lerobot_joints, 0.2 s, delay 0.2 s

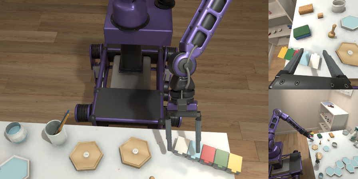R joints -75 57 -62 123 -51 -32 -67, 541 191 66, 65 10 -75, -12 -96 -23, 70. Torso joints 55. Camera 868 63 763, -61 -3 -80, -6 100 0
{"j1.pos": -75.3, "j2.pos": 56.8, "j3.pos": -62.5, "j4.pos": 123.4, "j5.pos": -50.7, "j6.pos": -31.7, "j7.pos": -66.7, "grip.pos": 87, "t1.pos": 54.7}

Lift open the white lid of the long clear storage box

{"j1.pos": -73.6, "j2.pos": 60.6, "j3.pos": -60.1, "j4.pos": 120.1, "j5.pos": -48.1, "j6.pos": -32.0, "j7.pos": -66.6, "grip.pos": 81, "t1.pos": 54.7}
